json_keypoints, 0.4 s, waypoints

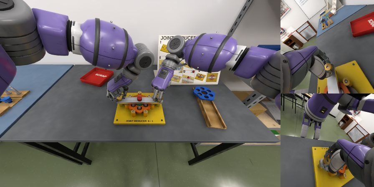R 488 -96 83, 0 0 -100, -78 62 0, 22, tips 13 28 124, 24 65 125, 5 65 125, -10 44 55. L 489 100 83, 0 0 -100, 20 -98 0, 22, tips 15 -29 124, 24 -66 125, 6 -65 125, -10 -43 55. Base. Head 0 45. Camera 182 0 414, 71 0 -71, 0 -100 0
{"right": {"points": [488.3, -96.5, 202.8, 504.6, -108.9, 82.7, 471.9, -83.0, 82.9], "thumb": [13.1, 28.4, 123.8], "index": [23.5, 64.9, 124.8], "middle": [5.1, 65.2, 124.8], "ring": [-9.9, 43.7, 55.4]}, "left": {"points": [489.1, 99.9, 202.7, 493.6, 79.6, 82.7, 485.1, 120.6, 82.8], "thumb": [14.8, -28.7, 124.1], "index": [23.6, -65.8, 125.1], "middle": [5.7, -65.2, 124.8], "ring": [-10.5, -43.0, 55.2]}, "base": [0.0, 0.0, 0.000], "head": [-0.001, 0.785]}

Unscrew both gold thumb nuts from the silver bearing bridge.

{"right": {"points": [488.5, -97.2, 201.8, 508.5, -112.9, 81.7, 468.2, -80.9, 81.8], "thumb": [13.8, 21.6, 123.9], "index": [23.0, 70.6, 125.0], "middle": [5.3, 70.7, 125.0], "ring": [-9.9, 43.1, 55.6]}, "left": {"points": [489.6, 99.8, 202.4, 495.0, 74.6, 82.4, 484.5, 125.2, 82.4], "thumb": [14.5, -22.1, 124.2], "index": [23.8, -71.5, 125.3], "middle": [5.6, -71.1, 125.1], "ring": [-10.5, -42.4, 55.4]}, "base": [0.0, -0.1, 0.000], "head": [0.001, 0.784]}
